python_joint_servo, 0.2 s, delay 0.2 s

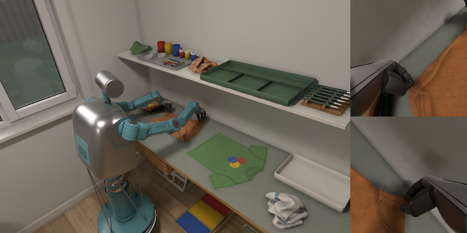R joints 76 6 -39 38 30 -53 10, 759 -147 836, 9 1 -100, 98 17 9, 16, tips 15 32 124, 21 62 125, 4 62 125. L joints 63 15 -43 74 19 -79 41, 674 153 835, 0 0 -100, -99 -12 0, 0, tips 14 -55 116, 22 -50 121, 4 -53 122. Torso joints 234. Base. Camera -424 -1249 1875, 54 66 -52, 73 -68 -9
right.servo_j([1.319, 0.099, -0.683, 0.666, 0.525, -0.921, 0.183])
right.gripper.move(0.016)
right.move_thumb(0.015, 0.032, 0.124)
right.move_index(0.021, 0.062, 0.125)
right.move_middle(0.004, 0.062, 0.125)
left.servo_j([1.107, 0.261, -0.744, 1.295, 0.327, -1.383, 0.717])
left.gripper.move(0.000)
left.move_thumb(0.014, -0.055, 0.116)
left.move_index(0.022, -0.050, 0.121)
left.move_middle(0.004, -0.053, 0.122)
torso.move(0.234)
base.move(0.000, 0.000, 0.000)

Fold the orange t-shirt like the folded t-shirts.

right.servo_j([1.321, 0.096, -0.676, 0.636, 0.558, -0.899, 0.121])
right.move_index(0.021, 0.063, 0.125)
left.servo_j([1.102, 0.257, -0.746, 1.286, 0.317, -1.375, 0.726])
left.gripper.move(0.016)
left.move_thumb(0.015, -0.031, 0.125)
left.move_index(0.022, -0.062, 0.125)
left.move_middle(0.004, -0.061, 0.125)
